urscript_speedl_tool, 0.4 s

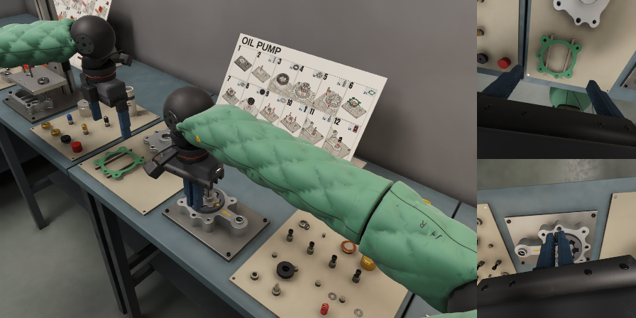R -74 525 539, 0 100 0, -86 0 51, 7. L -295 480 754, -1 100 0, 77 0 -64, 108. Base. Camera 1388, 2 61 79, 100 -3 0

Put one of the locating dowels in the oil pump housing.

speedl(in_tool([0.000, 0.004, 0.023, 0.00, 0.00, 0.00]), a=5) # right
rq_move(254) # right
speedl(in_tool([0.000, 0.001, -0.001, 0.00, 0.00, 0.00]), a=5) # left
rq_move(6) # left
set_base([0.000, 0.000, 0.000])
